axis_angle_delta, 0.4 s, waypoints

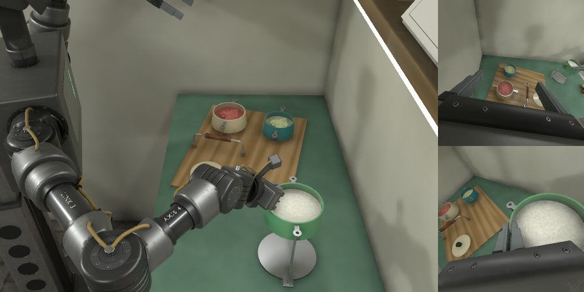R 600 -351 207, 67 43 -61, 48 -87 -8, 5. L 510 292 437, 76 -40 -51, -46 -89 1, 110. Base. Camera 280 -1035 947, 19 75 -63, 97 -26 -1

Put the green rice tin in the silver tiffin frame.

right position: -0.1 0.0 -8.5; rotation: -0.79 -0.61 -0.07 0.4; gripper: 0.0
left position: 0.0 0.1 0.0
base: 0.0 0.0 0.0
